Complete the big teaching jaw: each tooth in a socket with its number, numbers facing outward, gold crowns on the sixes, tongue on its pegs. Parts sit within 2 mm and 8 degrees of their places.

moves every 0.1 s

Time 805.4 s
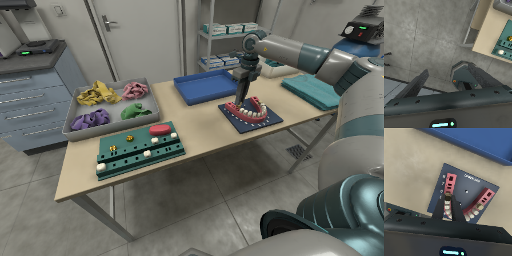C544 R559610407500600500583500555019e617549345 L362567267500600499569500573128e340535193 E472544

hold
hold
hold
R500499499
R499499499
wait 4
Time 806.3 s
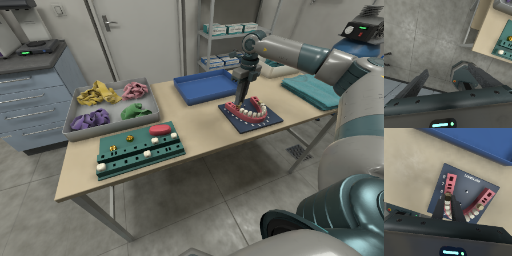C544 R559610407500600500583500555019e616549346 L362567267500600499569500573128e340535193 E472544

R501501498500501501500
R501503498
R501505498
R501506499
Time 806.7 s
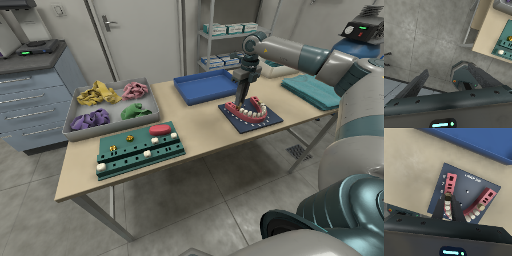C544 R559611407500600500584501555019e617550345 L362567267500600500569500573128e340535193 E472544

R501506499
R501506499
R501506499
R500506499
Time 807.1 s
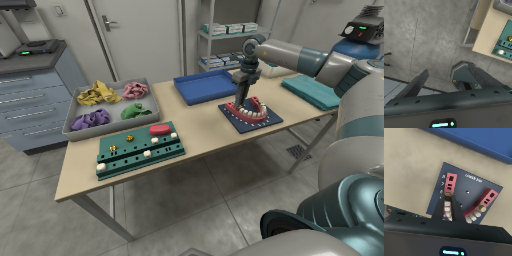C544 R559614407500600500584501555019e617551345 L362567267500600500569500573128e340535193 E472544

R500506499
R500506499
R500507499
R501507499
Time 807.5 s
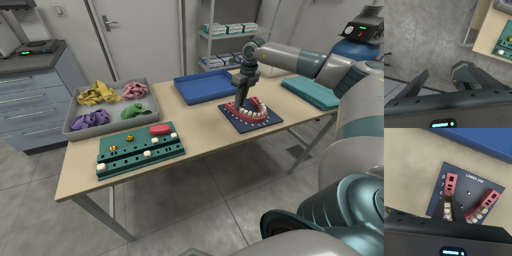C544 R559616407500600500584501555019e617551345 L362567267500600500569500573128e340535193 E472544

R501507499
R501506499
R500506499
hold
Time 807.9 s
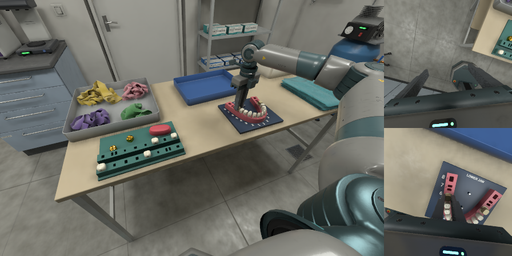C544 R559618407499600500584501555019e618552345 L362567267500600500569500573128e340535193 E472544

R500505499
hold
hold
R500500499
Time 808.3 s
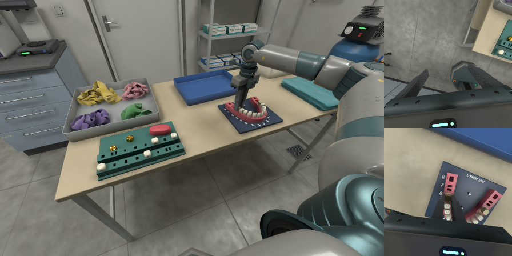C544 R559618408499600500584501555019e617552345 L362567267500600500569500573128e340535193 E472544

hold
hold
hold
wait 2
R500500499500500500515
